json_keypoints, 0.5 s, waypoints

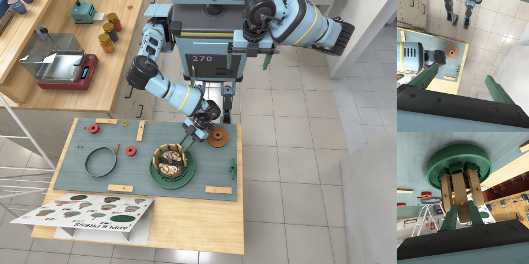R 516 -114 147, 59 -57 -57, 70 72 -1, 27. L 344 123 478, 0 0 -100, 0 100 0, 110. Base. Camera 898 24 1051, -45 -7 -89, -8 100 -4
{"right": {"points": [445.9, -45.9, 215.5, 500.0, -131.2, 146.6, 532.4, -97.7, 146.4]}, "left": {"points": [343.7, 123.7, 598.4, 344.0, 188.3, 478.2, 343.9, 58.3, 478.7]}, "base": [0.0, 0.0, 0.000]}

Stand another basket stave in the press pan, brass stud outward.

{"right": {"points": [446.3, -47.0, 209.1, 510.2, -122.8, 140.8, 524.1, -108.4, 140.7]}, "left": {"points": [343.9, 123.8, 598.4, 344.2, 188.3, 478.2, 344.0, 58.3, 478.6]}, "base": [0.0, -0.1, 0.000]}
